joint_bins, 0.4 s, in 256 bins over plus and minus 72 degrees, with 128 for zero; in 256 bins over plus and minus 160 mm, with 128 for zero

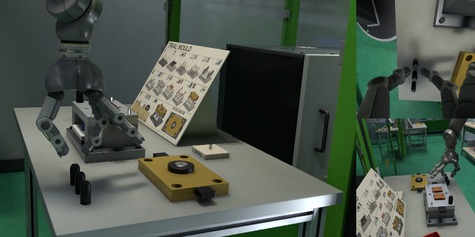R joints 49 35 -5 117 -2 32 -58, 341 -379 84, 0 0 -100, 99 -15 0, 25, tips 0 -25 176, 30 124 157, 0 23 178, -30 124 157. Torso joints 809. Camera 41 -1190 340, 55 81 -22, 83 -55 5

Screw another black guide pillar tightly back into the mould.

128 129 128 128 128 127 128 41 128 128 128 128 128 128 128 128 128 128 128 128 128
